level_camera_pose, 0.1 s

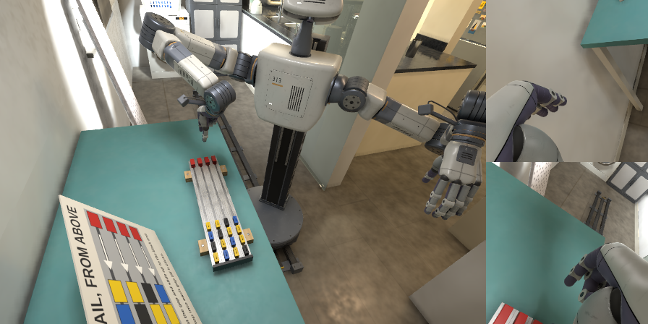R -113 510 733, -11 99 -4, -31 0 95, 31, tips 15 15 124, 15 78 125, 7 43 74, -10 40 66, -22 39 60. L 493 422 399, 0 100 0, 43 0 90, 96, tips 15 12 123, 21 -106 124, 4 -106 125, -13 -107 122, -28 -104 102. Base. Camera 663, 4 66 75, 100 -7 0
R472627433489599496469500595031t500500500i500500500m500500500r500500500l500500500 L623605350500600500543500590096t500500500i500500500m500500500r500500500l500500500 B500500500

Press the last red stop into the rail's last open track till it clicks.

R475622435499600500469499595031 L623606350500600500543500590096
